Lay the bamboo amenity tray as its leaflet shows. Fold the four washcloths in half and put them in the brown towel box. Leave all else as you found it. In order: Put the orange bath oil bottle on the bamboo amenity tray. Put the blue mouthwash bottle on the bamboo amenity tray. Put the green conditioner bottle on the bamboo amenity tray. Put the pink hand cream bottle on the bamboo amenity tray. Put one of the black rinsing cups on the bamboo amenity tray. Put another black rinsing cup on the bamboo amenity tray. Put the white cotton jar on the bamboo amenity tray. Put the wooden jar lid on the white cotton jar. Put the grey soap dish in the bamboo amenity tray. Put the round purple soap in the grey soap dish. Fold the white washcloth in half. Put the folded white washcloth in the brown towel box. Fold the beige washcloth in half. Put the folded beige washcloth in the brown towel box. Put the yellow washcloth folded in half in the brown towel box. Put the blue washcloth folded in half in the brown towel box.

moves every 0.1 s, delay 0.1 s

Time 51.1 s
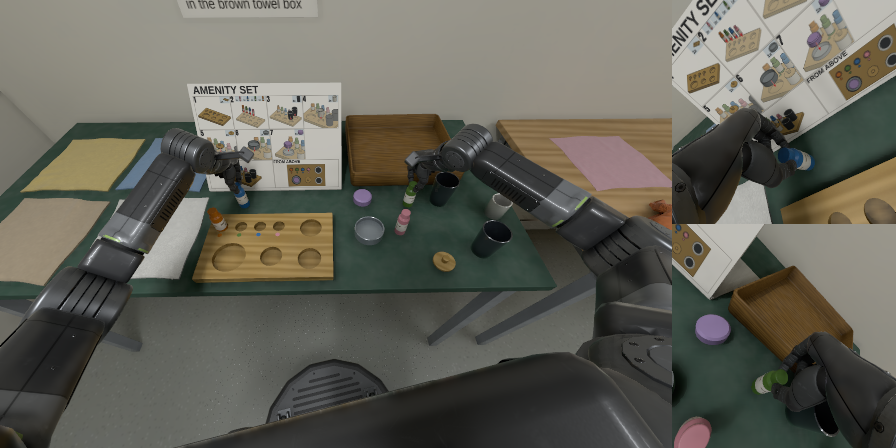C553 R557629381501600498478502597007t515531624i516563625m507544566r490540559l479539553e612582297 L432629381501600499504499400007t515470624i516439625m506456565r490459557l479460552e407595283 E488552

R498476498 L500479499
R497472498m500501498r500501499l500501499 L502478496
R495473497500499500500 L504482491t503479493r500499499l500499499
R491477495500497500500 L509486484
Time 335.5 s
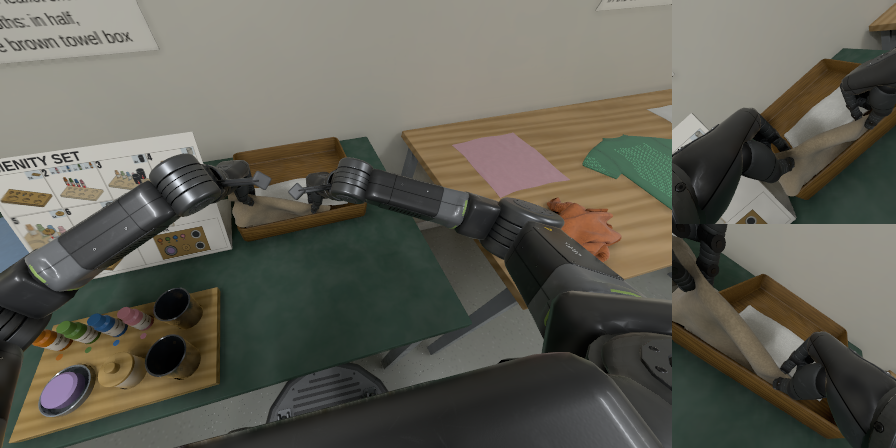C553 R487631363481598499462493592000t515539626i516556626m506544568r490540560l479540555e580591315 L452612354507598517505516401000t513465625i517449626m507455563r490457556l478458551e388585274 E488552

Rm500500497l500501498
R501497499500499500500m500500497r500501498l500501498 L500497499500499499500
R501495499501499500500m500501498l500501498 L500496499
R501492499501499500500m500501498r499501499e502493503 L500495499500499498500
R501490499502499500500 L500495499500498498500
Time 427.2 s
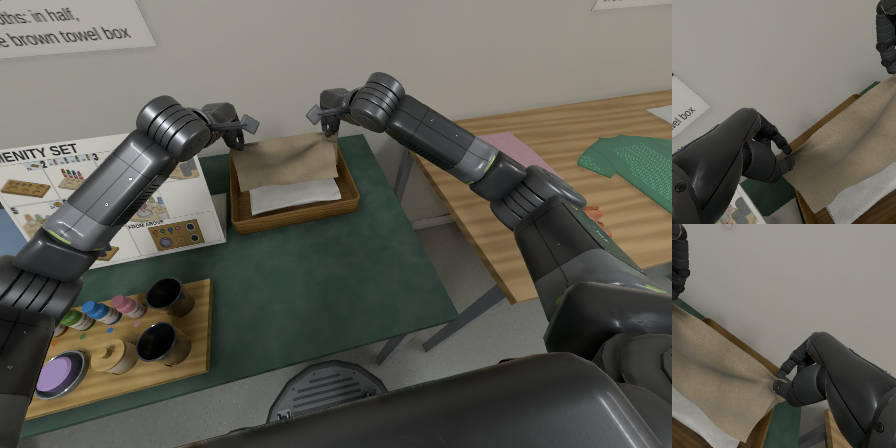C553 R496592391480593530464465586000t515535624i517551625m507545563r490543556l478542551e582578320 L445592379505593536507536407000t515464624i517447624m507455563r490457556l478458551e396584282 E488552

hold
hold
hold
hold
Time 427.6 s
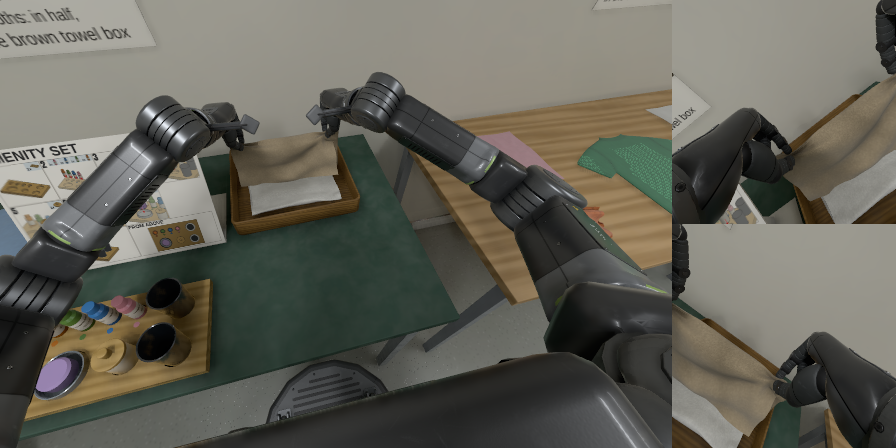C553 R496592391480593530464464586000t515535624i517551625m507545563r490543556l478542551e582578320 L445592379505593536507536407000t515464624i517447624m507455563r490457556l478458551e396584282 E488552

hold
hold
hold
hold
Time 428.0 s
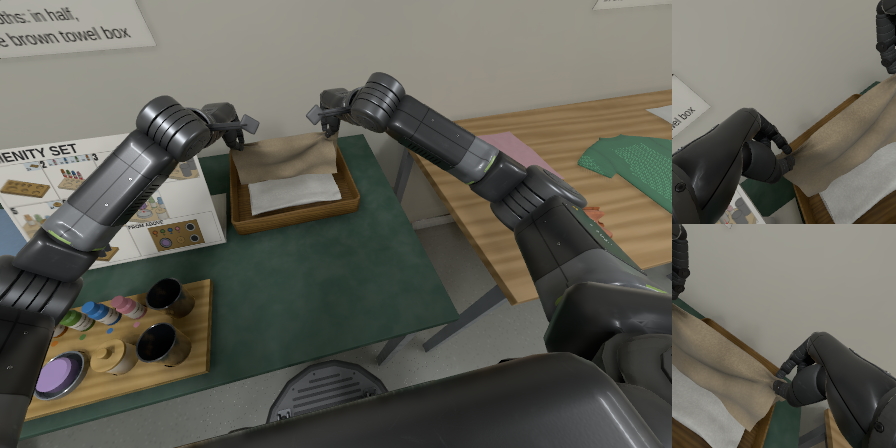C553 R496592391480593530464464586000t515535624i517551625m507545563r490543556l478542551e582578320 L445592379505593536507536407000t515464624i517447624m507455563r490457556l478458551e396584282 E488552

hold
hold
hold
hold
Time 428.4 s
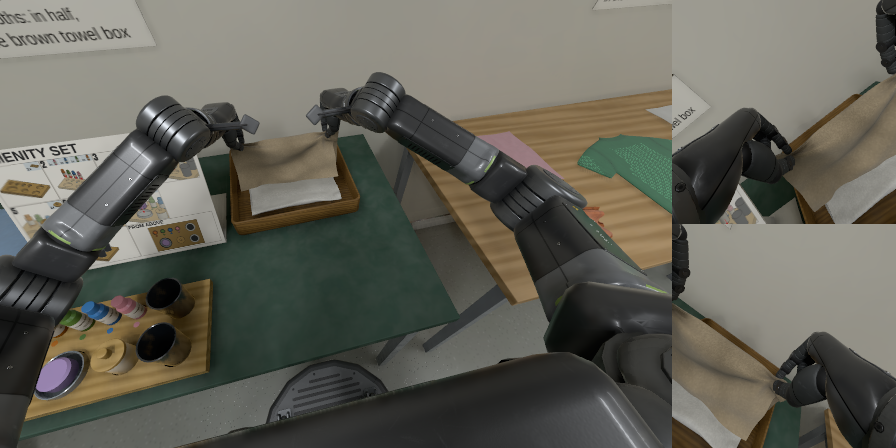C553 R496592391480593530464464586000t515535624i517551625m507545563r490543556l478542551e582578320 L445592379505593536507536407000t515464624i517447624m507455563r490457556l478458551e396584282 E488552

hold
hold
hold
hold
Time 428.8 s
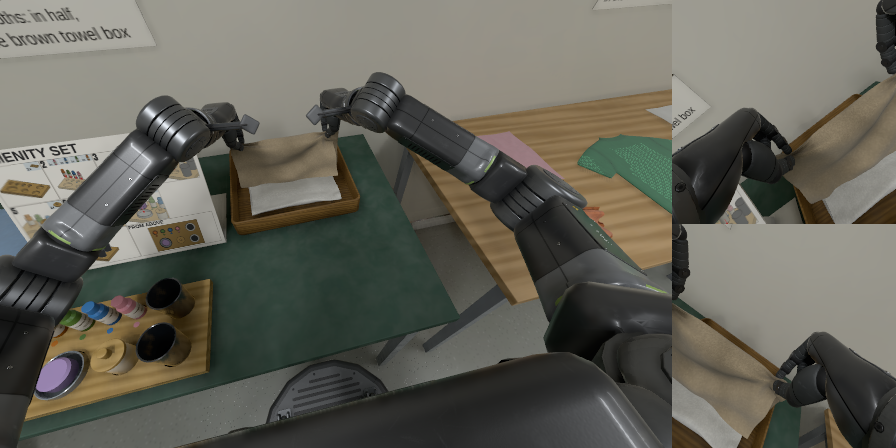C553 R496592391480593530464464586000t515535624i517551625m507545563r490543556l478542551e582578320 L445592379505593536507536407000t515464624i517447624m507455563r490457556l478458551e396584282 E488552

hold
hold
hold
hold
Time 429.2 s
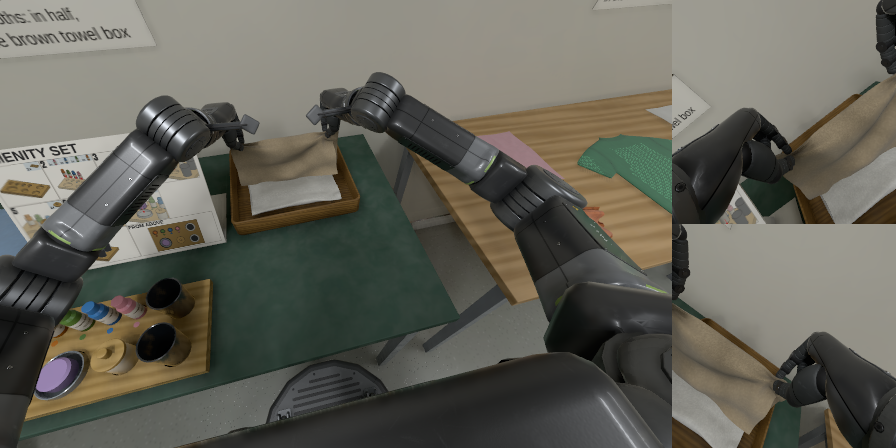C553 R496592391480593530464464586000t515535624i517551625m507545563r490543556l478542551e582578320 L445592379505593536507536407000t515464624i517447624m507455563r490457556l478458551e396584282 E488552

hold
hold
hold
hold
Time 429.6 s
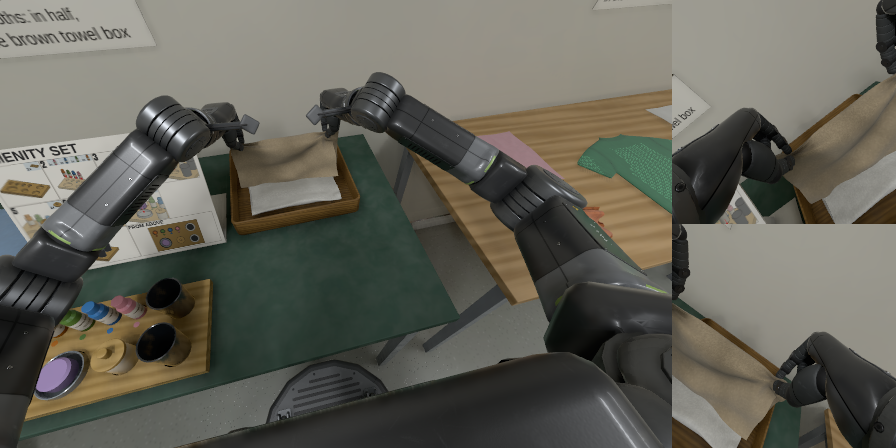C553 R496592391480593530464464586000t515535624i517551625m507545563r490543556l478542550e582578320 L445592379505593536507536407000t515464624i517447624m507455563r490457556l478458551e396584282 E488552

hold
hold
R499499504501500501500 L500499503501499500500
R498500509502499501500 L499499507502498501500
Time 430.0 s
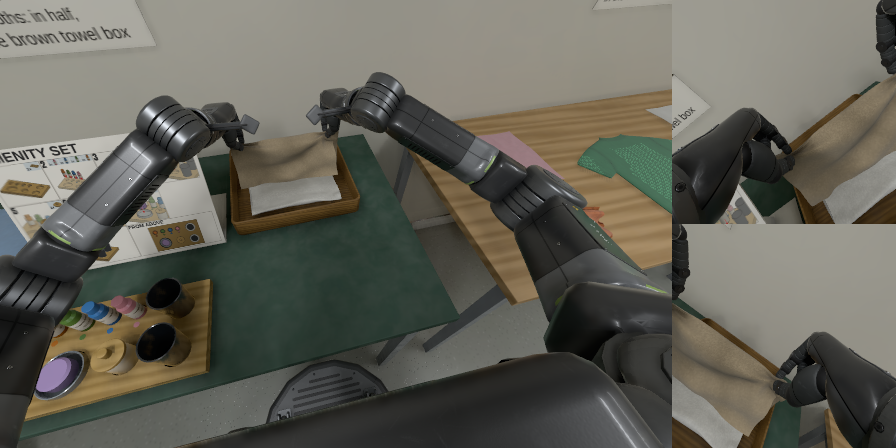C553 R496592391480593530464464586000t515535624i517551625m507545563r490543556l478542551e582578320 L445592379505593536507536407000t515464624i517447624m507455563r490457556l478458551e396584282 E488552

R497500514503499501500 L498500512503497502500
R496500516503499502500 L496501516504497502500
R495501519504499502500 L495502520505497502500
R494502522504498503500 L494503522505496502500
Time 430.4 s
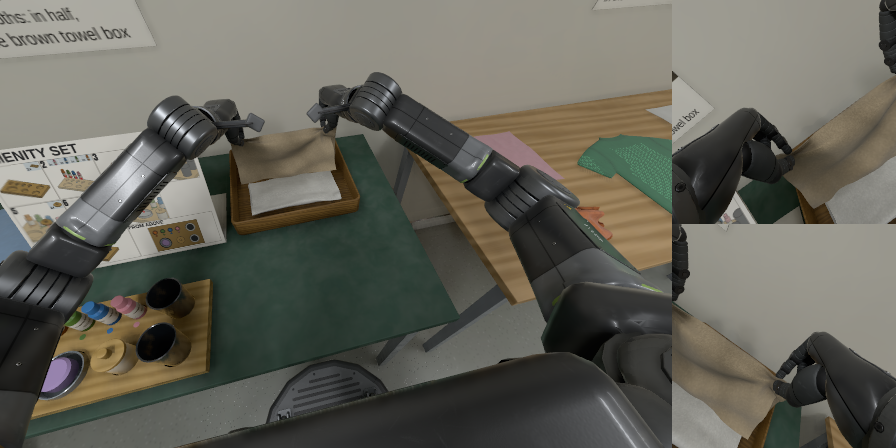C553 R495592397477592533463460584000t515536624i517551625m507545563r490543556l478542551e580579321 L444593385502591541510540409000t515464624i517447624m507455563r490457556l478458551e398584284 E488552

R493504525505499503500 L493504523506496502500
R493504526505499503500 L494506524506497501500
R494506524505499502500 L494508524506498501500
R495506523505500502500 L495508523505499501500
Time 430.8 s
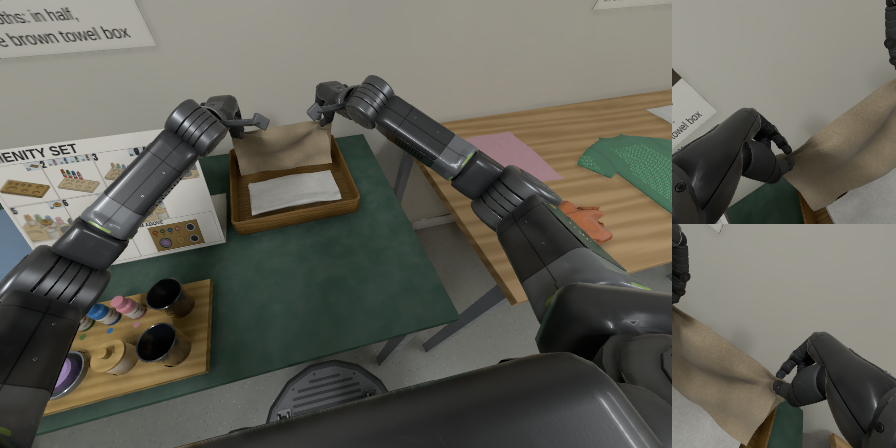C553 R492595408474589538463454581000t515536624i517551625m507545563r490543556l478542550e575580322 L441595395498588547513547413000t515464624i517447624m507455563r490457556l478458551e403585286 E488552

R494508522505500502500 L494509521505500501500
R493509521505500502500 L494510521506500501500
R494510520505500502500 L493511520505500501500e510500506
R495511519505500502500 L495510519504500501500e511498507
